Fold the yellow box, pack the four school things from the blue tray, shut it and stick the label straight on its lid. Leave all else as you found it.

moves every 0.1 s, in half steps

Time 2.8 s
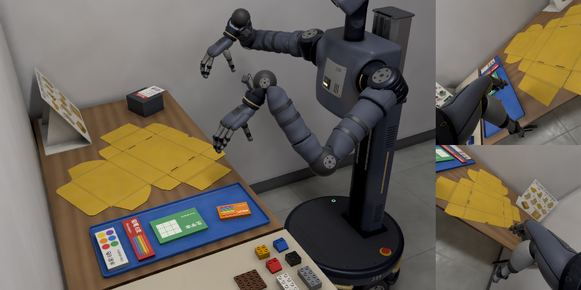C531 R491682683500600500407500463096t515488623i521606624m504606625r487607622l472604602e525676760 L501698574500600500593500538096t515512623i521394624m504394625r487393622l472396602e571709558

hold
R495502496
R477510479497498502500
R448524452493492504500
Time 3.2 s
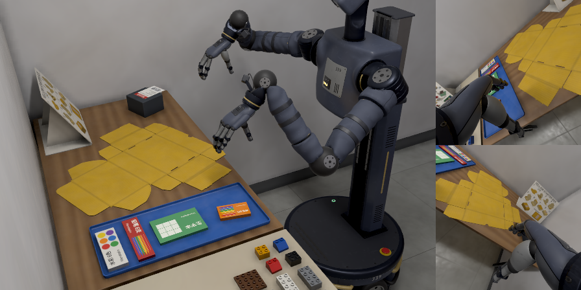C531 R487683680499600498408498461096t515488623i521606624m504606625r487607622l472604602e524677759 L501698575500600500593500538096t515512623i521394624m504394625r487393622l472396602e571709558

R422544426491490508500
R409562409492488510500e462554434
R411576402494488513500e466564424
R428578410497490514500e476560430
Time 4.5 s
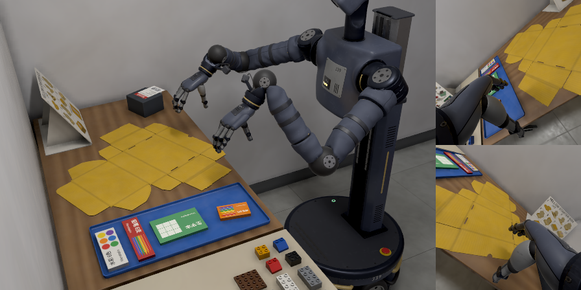C531 R463703653488599493414486450096t515488623i521606624m504606625r487607622l472604602e515693737 L501697574500600500593500538096t515512623i521394624m504394625r487393622l472396602e571708558

R500458500e500460500 L502458499e500460500
R500450500e499456498 L503450501e497454499
R500446500e497454499 L500448500e496452500
R500454500e500456500 L500454500e498456501
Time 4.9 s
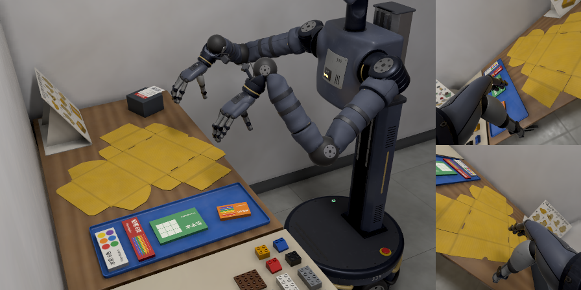C531 R463693653488599493414486451096t515488623i521606624m504606625r487607622l472604602e514683737 L501686574500600500593500538096t515512623i521394624m504394625r487393622l472396602e570698558

R500458500e501458502 L500458500e500458500
R502464499e502462503 L500464500e503462501
R502476499e505470504 L500478500e506472498
hold
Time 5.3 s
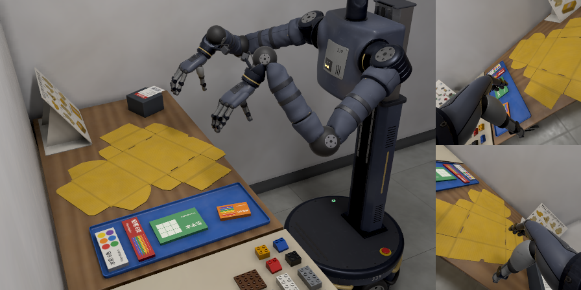C531 R464685653488599493414486450096t515488623i521606624m504606625r487607622l472604602e514675737 L501679575500600500593500538096t515512623i521394624m504394625r487393622l472396602e571690558

hold
L500500500
R498498501
hold
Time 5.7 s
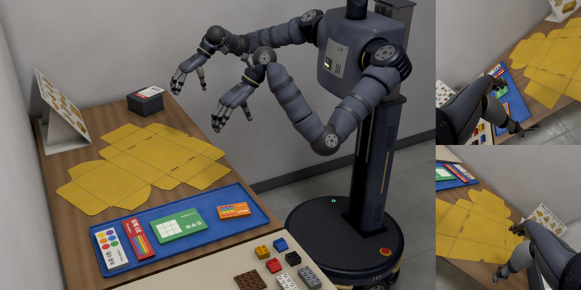C531 R463686653488599493414486450096t515488623i521606624m504606625r487607622l472604602e515675737 L501679574500600500593500538096t515512623i521394624m504394625r487393622l472396602e571690558

B500500502
B500500508
B500500519
B500500530
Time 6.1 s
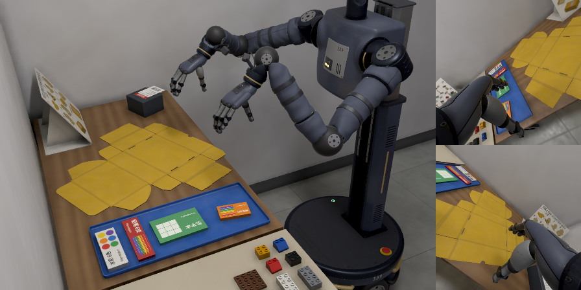C531 R463685649488599493415486448096t515488623i521606624m504606625r487607622l472604602e513675735 L503679572500600500592500540096t515512623i521394624m504394625r487393622l472396602e573690557

R502498496 L502500496 B500500539
R502498496 B500500548
R502500496 L502500496 B500500556
R501500497 B500500563
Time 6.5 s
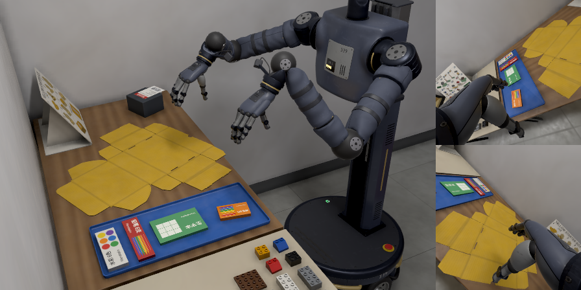C531 R467685626489599491424486437096t515488623i521606624m504606625r487607622l472604602e503675718 L517679555500600500585500552096t515512623i521394624m504394625r487393622l472396602e588690551

B500500569
B500500574
R502498499 B500500577
L503498501 B500500579
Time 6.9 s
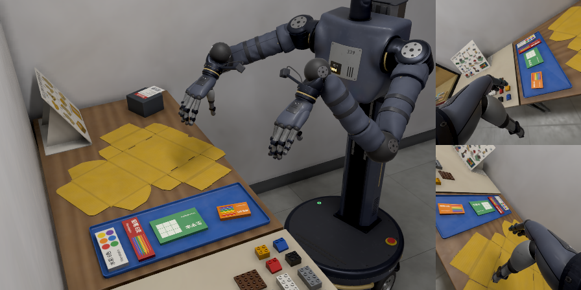C531 R478685593492599489439486422096t515488623i521606624m504606625r487607622l472604602e493675690 L542679535500600500572500570096t515512623i521394624m504394625r487393622l472396602e613690546

R502500499 B500500580
B500500579
B500500577
B500500574
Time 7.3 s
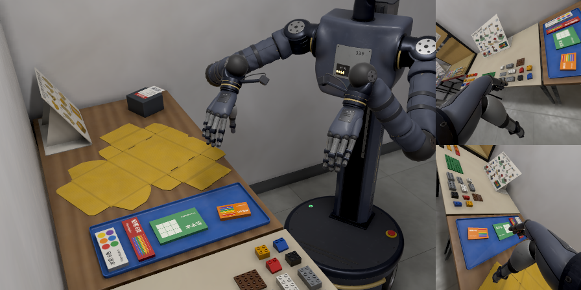C531 R498686560494599488459486410096t515488623i521606624m504606625r487607622l472604602e489675659 L574679519500600500553500585096t515512623i521394624m504394625r487393622l472396602e640690547

B500500569
B500500563
R499498503 L498500501 B500500556
B500500548
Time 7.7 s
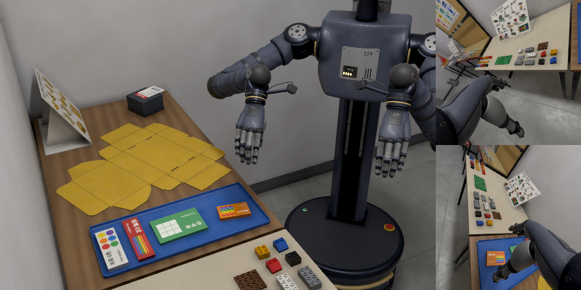C531 R519685538497599487478487403096t515488623i521606624m504606625r487607622l472604602e492675633 L602679512500600500536500593096t515512623i521394624m504394625r487393622l472396602e662690552

B500500538
R497500502 B500500529
B500500519
L497498502 B500500509
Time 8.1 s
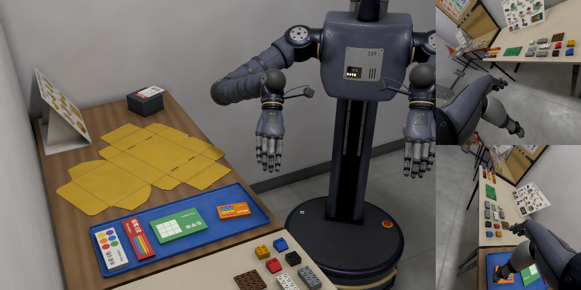C531 R531685529498599487487486402096t515488623i521606624m504606625r487607622l472604602e495675621 L616679511500600500527500596096t515512623i521394624m504394625r487393622l472396602e671690556

R497500502 L496500500 B496500502
B488500499
R500498504 B477500499
L503494508 B467500500
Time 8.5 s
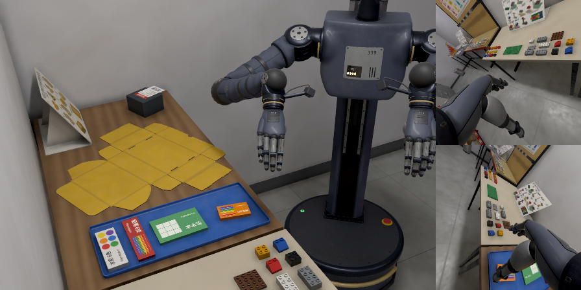C531 R532686533498599487487487402096t515488623i521606624m504606625r487607622l472604602e496675626 L617679515500600501527499596096t515512623i521394624m504394625r487393622l472396602e673690562

B458500500
B450500500
B443500501
B438500501
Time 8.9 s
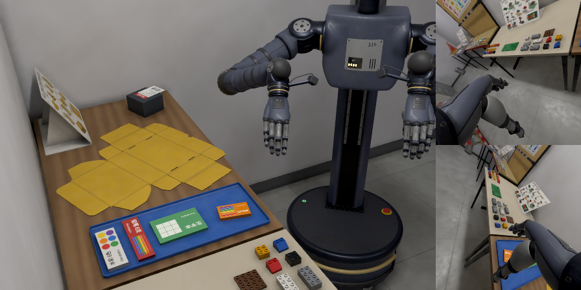C531 R538686554498599487487487402096t515488623i521606624m504606625r487607622l472604602e502675646 L623679536500600500526500596096t515512623i521394624m504394625r487393622l472396602e678690582

B434500501
B432500501
B432500501
B434500501
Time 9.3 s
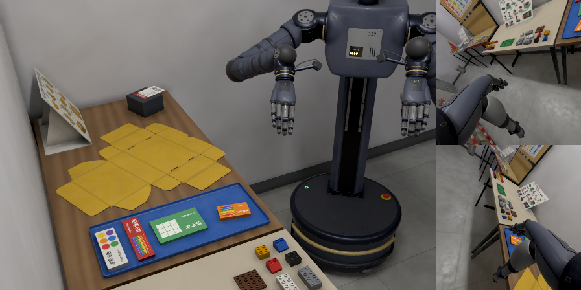C531 R546685582498599486488486402096t515488623i521606624m504606625r487607622l472604602e510675674 L631679565500600500526500597096t515512623i521394624m504394625r487393622l472396602e686690610

B437500501
B442500501
B448500500
B455500500
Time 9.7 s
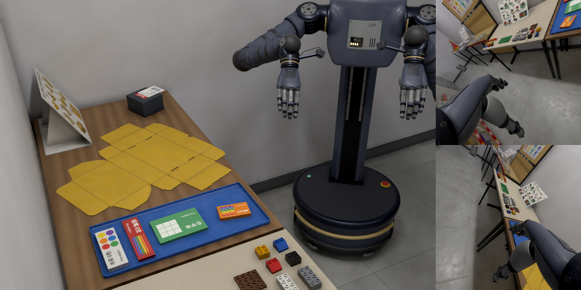C531 R553685607498599486488486402096t515488623i521606624m504606625r487607622l472604602e516675698 L638678589500600500526500597096t515512623i521394624m504394625r487393622l472396602e693690635

B464500500
B474500500
B484500500
hold
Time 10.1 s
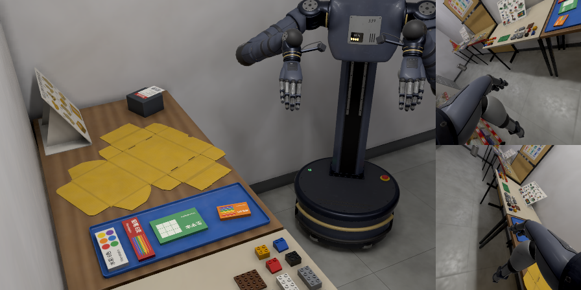C531 R556685619498599486488486402096t515488623i521606624m504606625r487607622l472604602e520675710 L641678601500600500526500597096t515512623i521394624m504394625r487393622l472396602e696690647

B503500494
B511500484
B518500473
R494502499 B524499463
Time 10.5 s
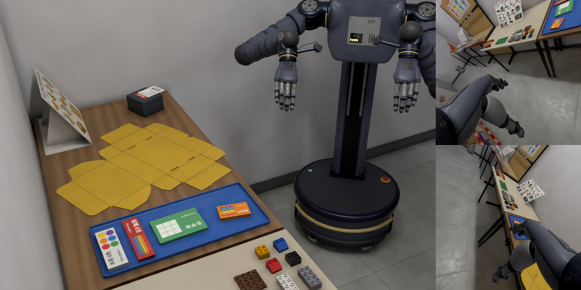C531 R550685618497599486484486402096t515488623i521606624m504606625r487607622l472604602e517675711 L634679598500600500530500595096t515512623i521394624m504394625r487393622l472396602e691690641

L494502499 B530499453
B536498445
R498502501 B541498438
B545497432
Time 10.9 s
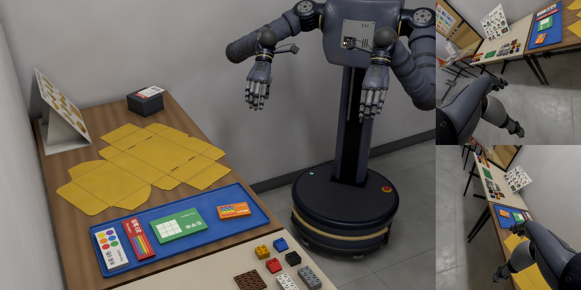C531 R525685622495599487468486406096t515488623i521606624m504606625r487607622l472604602e507675719 L605679588500600500545500589096t515512623i521394624m504394625r487393622l472396602e668690621

L497500499 B548497427
B550497424
R498500501 B551496422
B552496420
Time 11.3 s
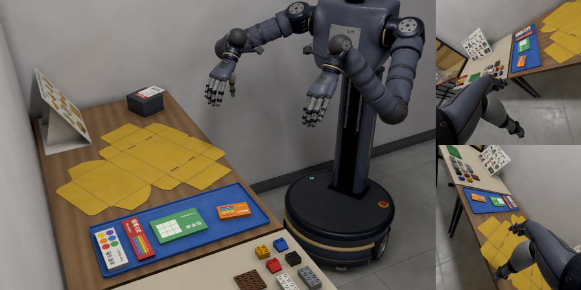C531 R491685633493599489447486416096t515488623i521606624m504606625r487607622l472604602e496675732 L561679581500600500564500577096t515512623i521394624m504394625r487393622l472396602e630690600

B552496422
B550496425
B548496427
B545497433
